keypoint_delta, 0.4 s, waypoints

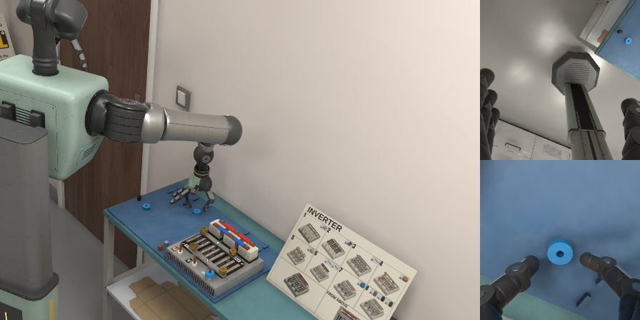R -2 1194 1721, 0 100 -1, -98 0 18, 42, tips 0 -31 145, 23 100 132, 0 29 146, -23 103 129. L -524 692 1795, 0 100 0, 94 0 -33, 126, tips 0 76 145, 23 -74 147, 0 -74 147, -23 -74 147. Base. Camera 1239, 7 49 87, 99 -14 0

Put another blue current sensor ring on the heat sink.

R499518500504499498496499500t500500500i500504496m500500500r500499500 L500500500 B500500500
